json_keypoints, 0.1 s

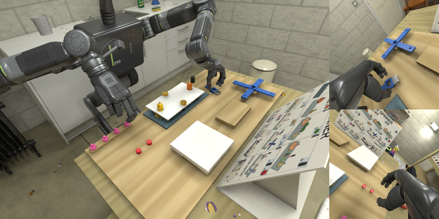R 484 -268 165, 0 0 -100, 100 -1 0, 37, tips 15 21 125, 23 73 126, 6 72 125, -10 40 66, -22 39 60. L 524 195 49, -1 0 -100, -28 -96 0, 37, tips 15 -20 124, 24 -73 125, 6 -73 125, -10 -40 66, -21 -39 59. Base. Camera 879 -467 519, -57 52 -64, 72 69 -8
{"right": {"points": [483.7, -268.2, 284.9, 455.4, -267.9, 164.9, 512.3, -268.4, 165.0], "thumb": [14.7, 21.0, 124.6], "index": [23.3, 73.3, 125.7], "middle": [5.7, 72.5, 125.1], "ring": [-9.7, 40.0, 65.7], "little": [-21.7, 39.1, 59.9]}, "left": {"points": [524.5, 195.3, 169.4, 515.9, 167.5, 49.5, 531.9, 222.6, 49.3], "thumb": [15.3, -20.3, 124.1], "index": [24.1, -72.8, 125.1], "middle": [5.9, -72.7, 125.4], "ring": [-9.6, -40.1, 65.8], "little": [-21.2, -39.5, 59.2]}, "base": [0.0, 0.0, 0.000]}

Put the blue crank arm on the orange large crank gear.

{"right": {"points": [483.5, -267.9, 285.1, 455.0, -267.7, 165.1, 512.1, -268.1, 165.1], "index": [23.3, 73.2, 125.8], "ring": [-9.7, 40.0, 65.8], "little": [-21.6, 39.1, 60.0]}, "left": {"points": [524.4, 195.5, 153.3, 515.9, 167.7, 33.4, 531.9, 222.8, 33.2], "thumb": [15.7, -19.8, 124.1], "index": [24.6, -73.3, 125.1], "middle": [5.2, -72.2, 124.7], "ring": [-9.7, -40.2, 65.1], "little": [-21.8, -39.6, 59.2]}, "base": [0.1, -0.1, 0.000]}
